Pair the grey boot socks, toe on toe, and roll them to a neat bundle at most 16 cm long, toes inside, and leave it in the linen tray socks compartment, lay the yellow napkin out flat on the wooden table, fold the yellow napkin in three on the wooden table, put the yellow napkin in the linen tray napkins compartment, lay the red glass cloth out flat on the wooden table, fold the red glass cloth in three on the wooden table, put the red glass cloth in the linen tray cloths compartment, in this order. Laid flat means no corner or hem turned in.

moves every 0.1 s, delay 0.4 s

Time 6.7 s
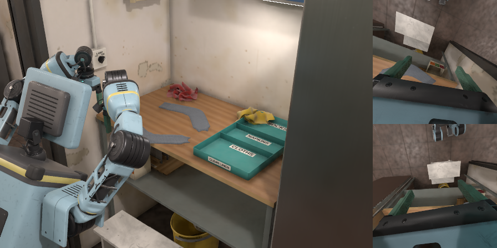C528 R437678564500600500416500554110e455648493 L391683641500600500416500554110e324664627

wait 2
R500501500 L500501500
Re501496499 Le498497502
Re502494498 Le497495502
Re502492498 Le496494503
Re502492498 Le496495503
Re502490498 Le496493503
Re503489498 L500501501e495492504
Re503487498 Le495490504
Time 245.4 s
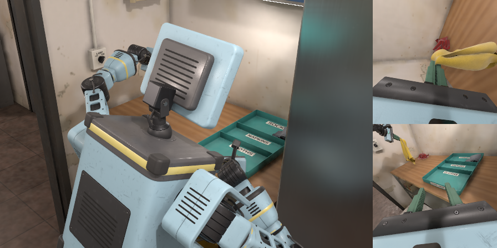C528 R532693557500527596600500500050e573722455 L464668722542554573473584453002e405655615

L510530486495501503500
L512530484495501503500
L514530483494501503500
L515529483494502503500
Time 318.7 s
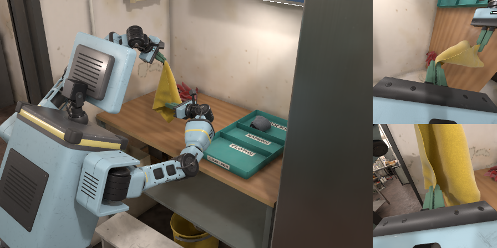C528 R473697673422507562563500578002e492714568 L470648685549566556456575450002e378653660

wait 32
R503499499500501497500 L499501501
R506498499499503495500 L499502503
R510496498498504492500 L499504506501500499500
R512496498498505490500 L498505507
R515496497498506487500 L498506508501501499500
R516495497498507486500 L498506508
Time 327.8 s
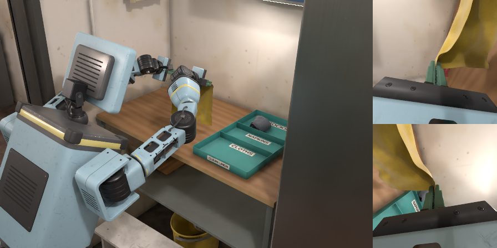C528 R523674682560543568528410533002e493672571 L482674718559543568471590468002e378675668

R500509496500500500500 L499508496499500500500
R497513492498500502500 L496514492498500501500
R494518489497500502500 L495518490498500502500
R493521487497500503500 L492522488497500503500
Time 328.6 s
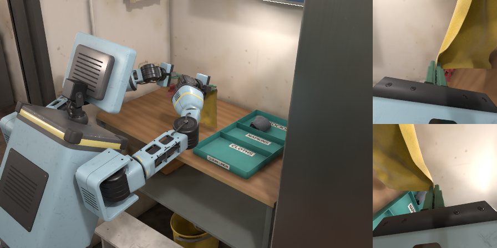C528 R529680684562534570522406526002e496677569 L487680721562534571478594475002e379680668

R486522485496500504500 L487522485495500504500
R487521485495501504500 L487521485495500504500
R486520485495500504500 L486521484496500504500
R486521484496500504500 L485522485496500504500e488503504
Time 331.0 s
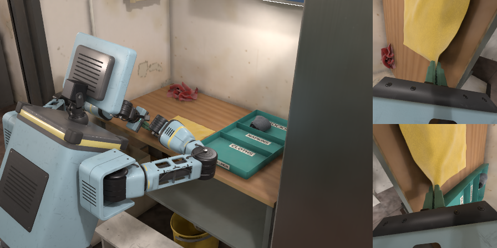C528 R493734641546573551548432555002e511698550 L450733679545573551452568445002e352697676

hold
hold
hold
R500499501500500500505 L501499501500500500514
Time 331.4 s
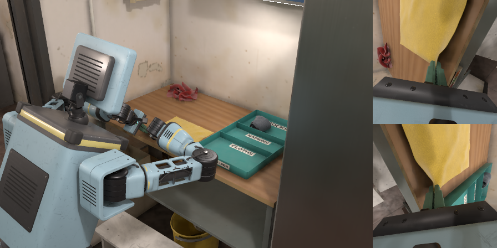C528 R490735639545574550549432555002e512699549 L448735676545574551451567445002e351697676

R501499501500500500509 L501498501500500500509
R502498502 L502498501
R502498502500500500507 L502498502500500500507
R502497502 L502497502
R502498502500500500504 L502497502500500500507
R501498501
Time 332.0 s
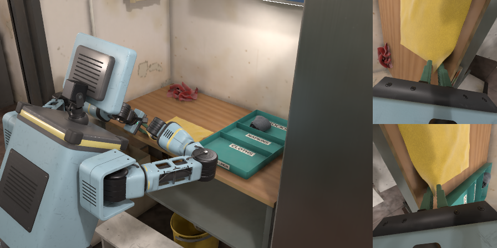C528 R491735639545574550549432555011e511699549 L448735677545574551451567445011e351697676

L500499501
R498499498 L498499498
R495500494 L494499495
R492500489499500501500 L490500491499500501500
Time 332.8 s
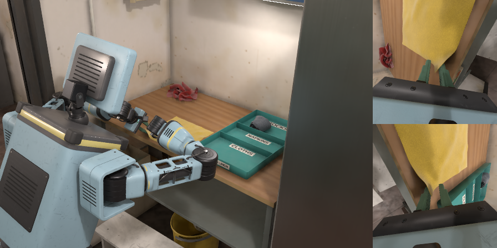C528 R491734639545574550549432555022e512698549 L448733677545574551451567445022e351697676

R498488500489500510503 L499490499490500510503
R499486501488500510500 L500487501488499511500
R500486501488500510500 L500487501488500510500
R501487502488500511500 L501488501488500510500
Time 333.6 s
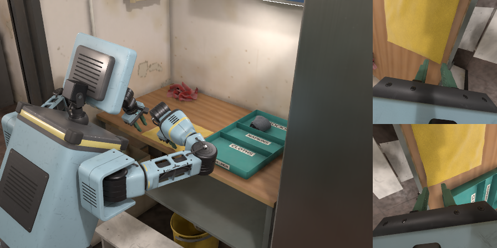C528 R486728634531589534559455567032e510693552 L443728672530589534441545433031e354691676

R507493508491500508500e489485514 L507493508491500508500
R506494507493500506500 L506494507493500507500
R505495505495500504504e492488509 L504496505495500505500
L502498502
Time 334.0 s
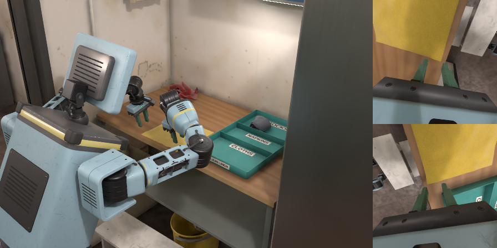C528 R488723636513598515565480573035e507689558 L445723674513598515435520427035e363687674

R501499501500500500497
R500500500500500500500
hold
hold
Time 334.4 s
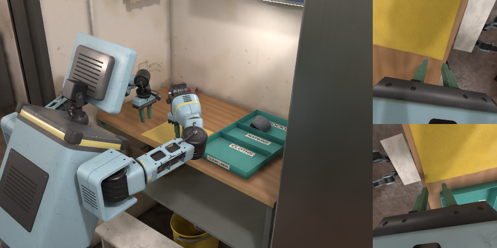C528 R490720639503600503566496575038e502683564 L447720677503600503434504425035e371685671

hold
hold
hold
hold
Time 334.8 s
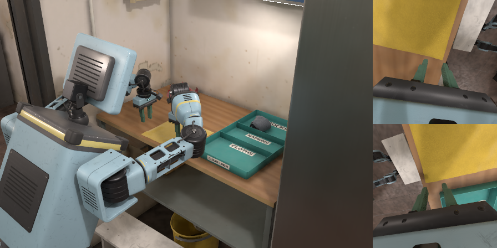C528 R491720639503600503566496575035e502683564 L448720677503600503434504425035e372684671

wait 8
R500503500 L500504500
R499508500 L500508500499500501500
R499513500499500501500 L500513500
R499515500 L500516500
R498518500499500501500 L500518500499500501500e498505500
R498520500499500501500 L500519500
R499520500499500501500 L500519500499500501500
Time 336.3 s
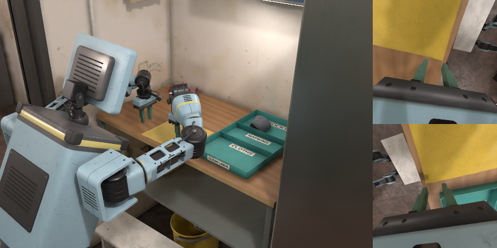C528 R491721639503600503566496575035e502684564 L447721677502600503434504425035e372685671

R499519500 L500518500
R499513501 L501512500499500500500
R499509500499500501500 L500509499
R499505500 L499506499
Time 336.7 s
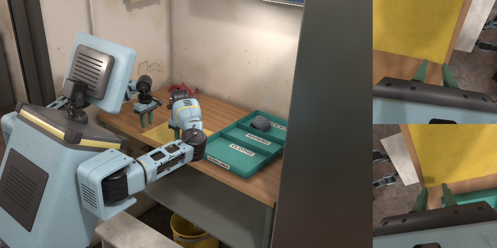C528 R490728639502600501566498575035e502687564 L448728677501600501434502425035e371688671

R500503500 L500504500
R500504500 L501503501
R500504500 L501504500
R500504500 L500504500
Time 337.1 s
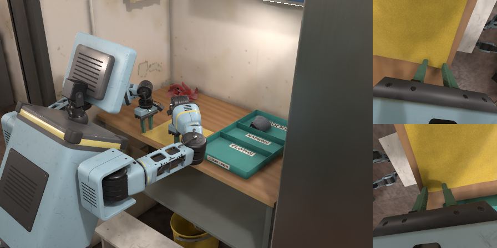C528 R489736639500600500566500575035e502691564 L448735677500600500434500425035e371691671

R500504500 L500504500
R500504500 L500504500
R500503500
L500502500
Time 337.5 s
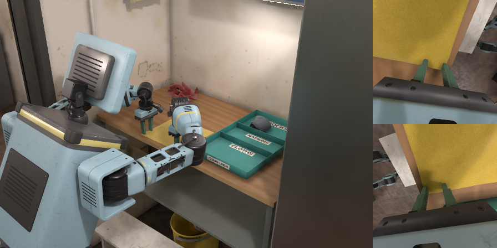C528 R489737639500600499566500575035e502691564 L448737677500600500434500425035e371692671

hold
hold
R499502499500500500495 L499502499500500501495
R498502498500500500490 L498502498500500501490
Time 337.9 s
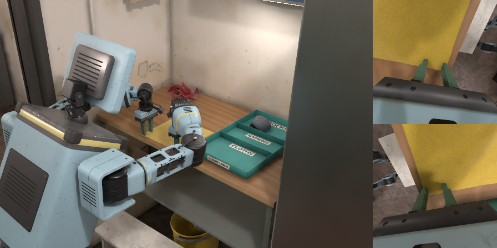C528 R489738639500600500566500575035e502692564 L448738677500600500434500425035e371693671

R498502498 L498502498
R499502498500500500494 L498502498500500500494
R498503497 L498502498
R498503497499500500495 L498502498499500500496
R498503497 L497502498
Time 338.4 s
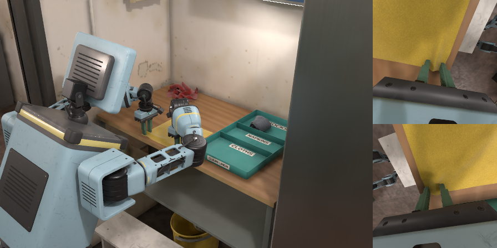C528 R489738639500600500566500575025e502692563 L447738677500600500434500425025e371693671

R498503498499500500495 L497502498500500500495
R498503497 L498502498
R498503497500500500497 L498503498500500501497
R498503497 L498503498
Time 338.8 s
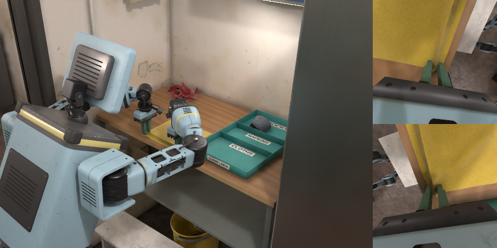C528 R488738638501600500566500575015e503692563 L447738676500600500434500425015e370693672

R498502498499500501495 L498503498499500500495
R498502498 L497503498
R498503498500500500500 L497503498
L498503499500500501500
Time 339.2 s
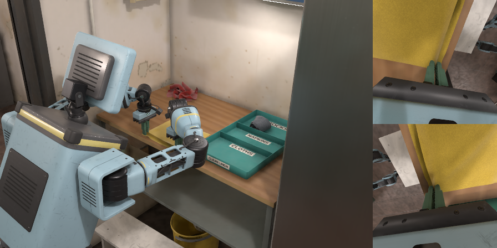C528 R487738637501600500566499575003e503692562 L446738675500600500434500425005e369693672

R499503499
hold
hold
R499501498500500500500 L498501498500500500500
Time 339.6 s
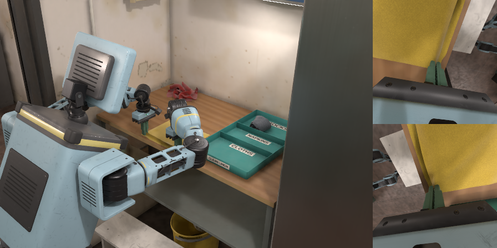C528 R487738636500600500566500575002e504693562 L445738674501600500434500425002e368693672

R498500497501500499500 L497500496501500499500
R498498496502500498500 L495498495502500498500
R496496495503500497500 L493496493503500497500
R495495494503500497500 L492495491504500497500
R493496492503500497500 L492496490504500497500
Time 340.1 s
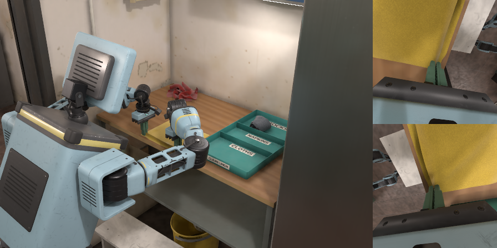C528 R486738636501600501566499575002e504693561 L445738673500600500434501425002e368693672

R492498491503500497500 L492498490503500497500
R492499491503500498500 L491499490502500498500
R492499491503500498500 L491499491502500498500
R493500492502500498500 L493499493502500498500
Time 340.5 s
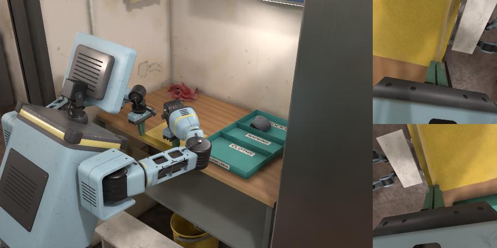C528 R484737633505600505566493575002e506692559 L442737670505600506434507425002e364693674

R494500493 L494500494
R496500496501500499500 L496500496501500499500
R498498499500500500500 L499498499500500500500
R500496501499500501500 L501496501499500501500
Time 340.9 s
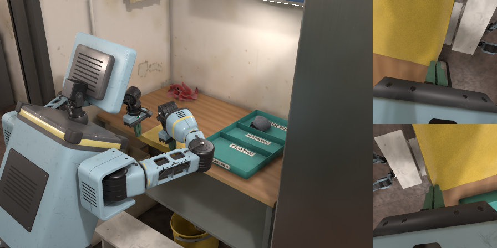C528 R481736629509599510565487574002e508692555 L438736666509599509434513426002e359693675

R502493502498500502500 L502493502498500502500
R503492503497500502500 L503491503497500502500
R505491504496500503500 L505491505497500503500
R506492506496500504500 L506492507496500504500
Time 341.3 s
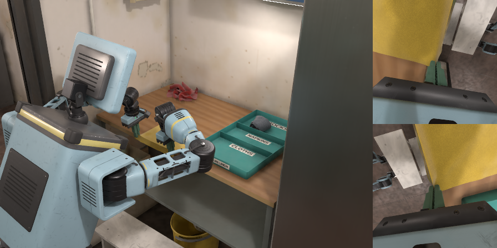C528 R479736628510599510565486574002e509692554 L437735664509599510434514426002e357693675

R507493507496500504500 L506493507496500504500
R507494508496500504500 L506494508496500504500
R507495509496500504500 L507495508496500504500
R507496509495500504500 L508497508496500504500
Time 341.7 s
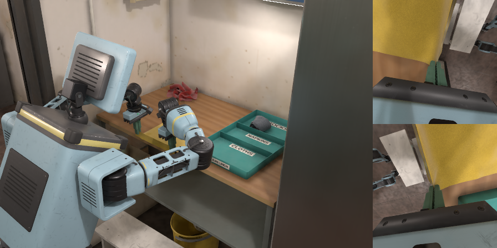C528 R481732629505600505566493575002e508690556 L438732666505600506434507425002e360691675

R508498509495500503500 L508499509496500504500
R508501509496500503500 L508501509496500504500
R508503509496500503500 L508502509496500504500e515495495
R508503508496500504500 L508504509496500504500
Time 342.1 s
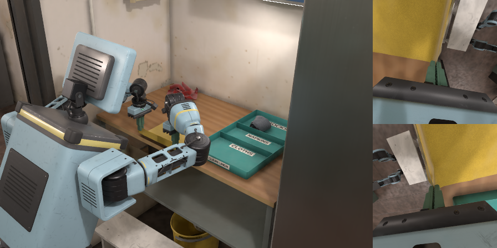C528 R484730633500600500566501575002e505689560 L441729669500600500434499425002e366689673

R508504508497500503500 L508505509496500503500e515494494
R508504509497500503500 L508505508497500502500
R506506508 L506505507498500502500
R505508506498500501500 L505507506498500502500
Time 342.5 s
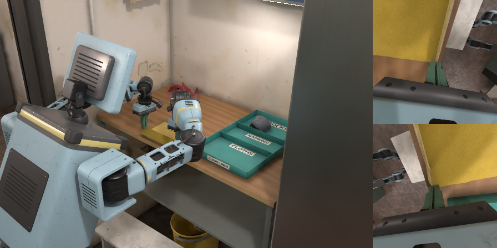C528 R488730637494599492566511575002e501688565 L445730674493599492434489425002e372688671

R504506504499500501500 L504506505
R503504503499500501500 L503504503
L501502501500500501500
hold
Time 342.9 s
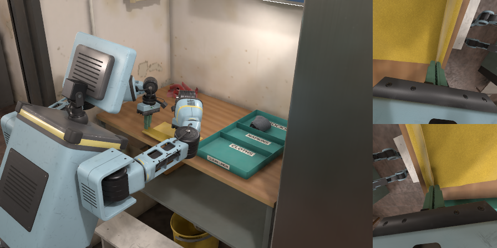C528 R491732640490599488565516574002e496688570 L448732677489599487435483426002e378687669

L500500500
hold
hold
hold
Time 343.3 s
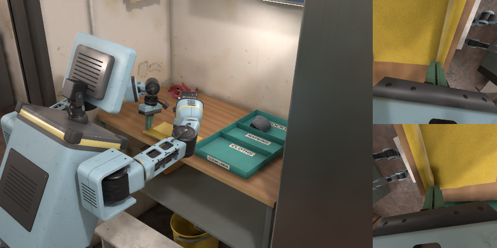C528 R492734642488598486565518574002e493688573 L449733678488598487435482426002e381687667

L499500499
L498500498500500499500
R499501499 L497500498
R499501499501500499500 L497500498
L498501498
L499501497501500500500
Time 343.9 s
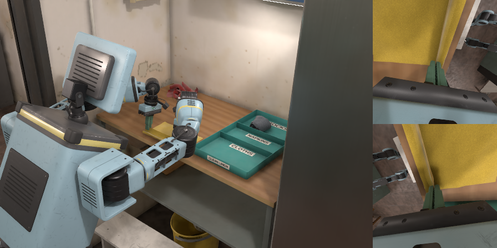C528 R492733642489598486565518574002e493688572 L449733678488598487435482426002e381687667

R500501500500501500515 L499500498501500499515
R500500500501500500504 L499500500501500499504
R501500501501500499500 L500500501501500499504
R502500501501500499496 L502500502
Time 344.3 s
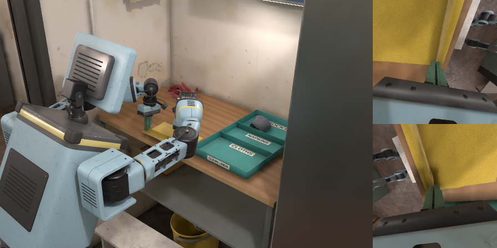C528 R491734641490599487565516574002e494689572 L448734677489599487435483426002e379688668

R502500502501500499512 L502500502501500499511
R502500502501500499500 L502500502
R502500503502500498506 L502500503502500499506
R502500503502500498500 L503500503502500498500
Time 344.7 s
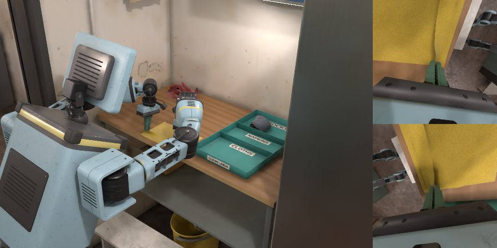C528 R492734642490599489566515574003e495689571 L447734677490599489435485426008e378688669

R503500502502500498505 L502500503502500498505
R502500503 L502500502502500498500
R502500503501500499503 L502500502501500499503
R501500502501500499500 L501500502501500499500
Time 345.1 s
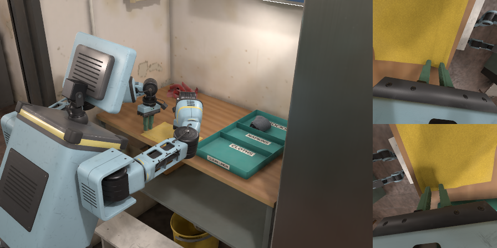C528 R493734643492599491566512574020e495688571 L449734678492599491434488426020e378688669

R501500501501500499500 L501500501
hold
hold
hold
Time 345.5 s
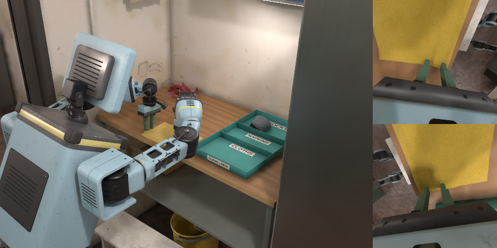C528 R493734644494600493566509574028e495688571 L449734679494600493434491425028e377688669

R499500499501500500505 L499500500501500500505
R498499498501500499507 L499500500501500499507
R497499497501500499500 L498499500501500498500
R495499496502500498508 L497499499502500498508
R495500495503500498500 L497499499503500498500
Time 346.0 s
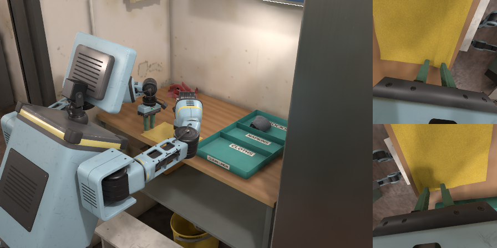C528 R494734644495600493566508575028e495688571 L450734679494600494434491425028e377688669

R495500495503500497505 L497500499503500497505
R497503498503500498500 L498503500502500498500
R499506500 L499506500501500499500
R501508500 L500508501
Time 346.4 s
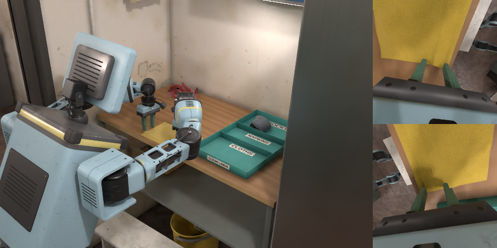C528 R492733643497600496566505575043e498688568 L449733679497600496434495425043e375688670

R501507500 L501508501
R500505501 L501506501
R500504501500500499505 L501504500500500500504
R501502501 L501502501
